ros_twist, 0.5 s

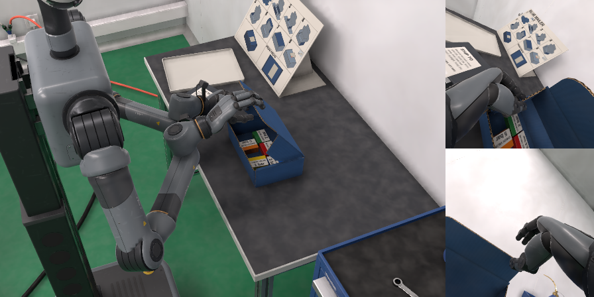R 500 -62 272, 93 1 -37, 37 0 93, 43, tips 17 17 123, 26 77 125, 6 77 124, -15 77 121. L 543 115 129, 86 -41 -31, -33 -90 27, 3, tips 17 -35 124, 24 -53 125, 6 -55 125, -14 -43 56. Base. Camera 51 -1138 1271, 22 67 -70, 94 -33 -2

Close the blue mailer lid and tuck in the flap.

right_twist: {linear: {x: 0.039, y: 0.001, z: -0.058}, angular: {x: 0.00, y: 0.00, z: 0.00}}
right_gripper: {position: 0.032}
right_thumb: {thumb_x: 0.001, thumb_y: 0.012, thumb_z: -0.001}
right_index: {index_x: 0.000, index_y: -0.006, index_z: -0.001}
right_middle: {middle_x: 0.000, middle_y: -0.002, middle_z: 0.000}
right_ring: {ring_x: 0.000, ring_y: -0.007, ring_z: 0.000}
left_twist: {linear: {x: 0.000, y: 0.000, z: 0.000}, angular: {x: 0.00, y: 0.00, z: 0.00}}
left_gripper: {position: 0.000}
left_thumb: {thumb_x: 0.000, thumb_y: 0.000, thumb_z: 0.000}
left_index: {index_x: 0.000, index_y: 0.000, index_z: 0.000}
left_middle: {middle_x: 0.000, middle_y: 0.000, middle_z: 0.000}
left_ring: {ring_x: 0.000, ring_y: 0.000, ring_z: 0.000}
cmd_vel: {linear: {x: 0.000, y: 0.000}, angular: {z: 0.000}}
